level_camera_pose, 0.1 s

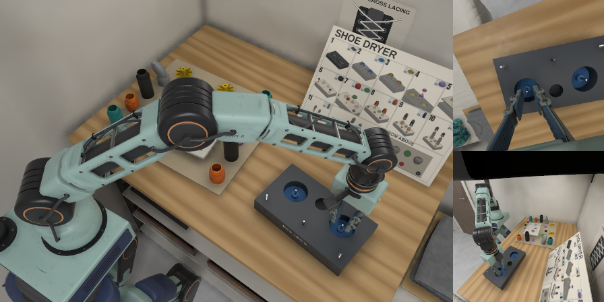R 252 870 427, 0 100 0, -76 0 65, 25. Base. Camera 1746, -3 81 59, 100 4 0
R563718357500600500424500565025 B500500500

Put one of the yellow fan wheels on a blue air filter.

R560710363500600500424500565031
